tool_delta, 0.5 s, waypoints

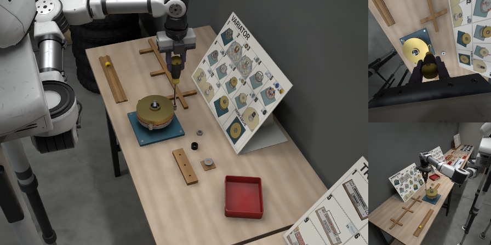R -4 898 1119, 0 100 0, 97 0 23, 31. Base. Camera 1982, 2 72 70, 100 -3 0

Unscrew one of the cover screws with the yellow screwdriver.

R499497501501499365469 B500500500
